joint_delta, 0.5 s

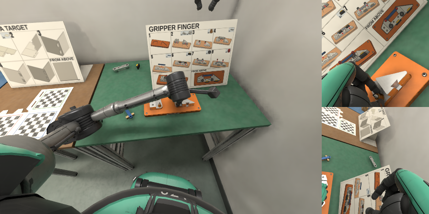R joints 117 23 -75 59 -65 86 149, 568 -39 353, 0 0 -100, 26 97 0, 7, tips 16 31 125, 15 63 125, 6 43 74, -10 41 66, -21 39 59. L joints 55 22 -62 118 17 -102 67, 463 0 39, 4 1 -100, -100 -2 -4, 2, tips 16 -34 124, 16 -58 126, 7 -44 68, -10 -42 60, -22 -40 55. Torso joints 229. Base. Camera 140 14 422, 59 12 -80, 17 -99 -2

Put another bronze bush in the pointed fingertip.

R500500500499500500500499t500500500i500500500m500500500r500500499l500500500 L499502500501499501500505t500503500i499496500m500500499r500500499l500500500
